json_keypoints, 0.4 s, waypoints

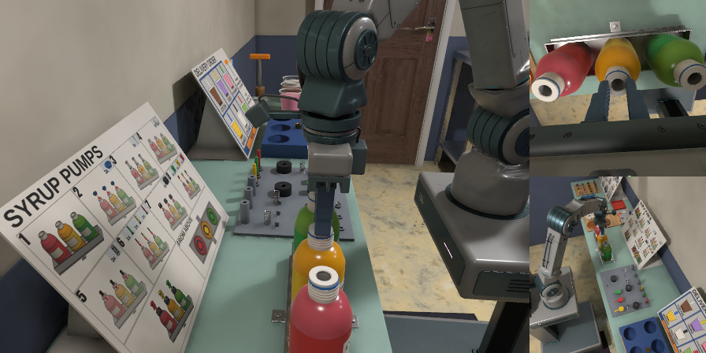R 437 345 984, 0 0 -100, -1 -100 0, 20. Camera 471 777 1265, 9 -89 -45, -100 -10 0
{"arm": {"points": [436.7, 345.0, 1104.2, 437.0, 365.1, 984.3, 436.7, 325.4, 984.2]}}

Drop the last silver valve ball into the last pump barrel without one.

{"arm": {"points": [436.8, 344.3, 1112.2, 437.1, 367.7, 992.3, 436.9, 322.0, 992.1]}}
